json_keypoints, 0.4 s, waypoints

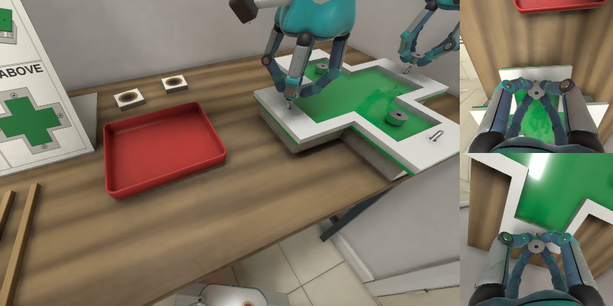R 556 -308 88, 0 1 -100, 99 12 0, 20, tips 0 -17 122, 17 0 122, 0 16 122, -16 0 122. L 419 -63 90, 1 0 -100, 33 94 0, 19, tips 0 16 122, 16 0 122, 0 -16 122, -16 0 122. Base. Head 5 49. Camera 154 7 242, 65 6 -76, 9 -100 0
{"right": {"points": [555.7, -309.1, 208.4, 536.3, -310.7, 88.4, 575.8, -305.9, 88.5], "thumb": [0.0, -16.9, 122.0], "index": [16.9, 0.0, 122.2], "middle": [0.0, 16.3, 122.4], "ring": [-16.1, 0.0, 122.1]}, "left": {"points": [417.9, -62.8, 210.3, 425.1, -44.5, 90.4, 412.2, -81.4, 90.3], "thumb": [0.0, 16.4, 121.7], "index": [16.2, 0.0, 121.8], "middle": [0.0, -16.0, 121.6], "ring": [-16.3, 0.0, 121.5]}, "base": [0.0, 0.0, 0.000], "head": [0.093, 0.862]}

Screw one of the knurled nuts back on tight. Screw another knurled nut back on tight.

{"right": {"points": [555.5, -309.1, 198.2, 543.6, -309.7, 78.2, 568.1, -306.7, 78.3], "thumb": [0.0, -5.7, 116.0], "index": [-1.2, 0.0, 112.2], "middle": [0.0, -1.9, 112.5], "ring": [1.0, 0.0, 112.4]}, "left": {"points": [418.3, -62.8, 199.8, 423.2, -51.5, 79.9, 415.3, -74.3, 79.8], "thumb": [0.0, 5.7, 116.3], "index": [0.2, 0.0, 113.3], "middle": [0.0, -0.2, 113.1], "ring": [-0.4, 0.0, 113.0]}}
